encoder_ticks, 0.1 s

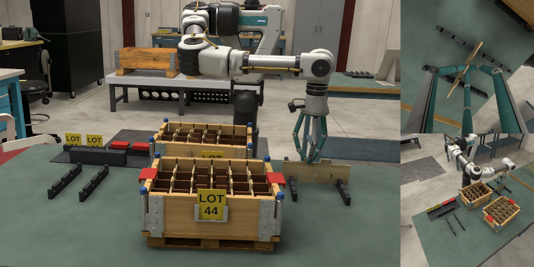R joints 75 -2 -87 81 -106 91 82, 413 197 82, 0 0 -100, -100 0 0, 2, tips 0 -10 199, 5 3 200, -5 4 199. Torso joints 445. Base. Camera 1520 -5 507, -94 -11 -31, -13 99 2
2904,2030,1059,2966,847,3082,2976,2,0,-10,199,5,3,200,-5,4,199,445,0,0,2048

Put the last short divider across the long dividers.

2905,2031,1059,2967,848,3083,2976,0,0,-2,197,-5,-4,194,5,-3,195,445,0,0,2048
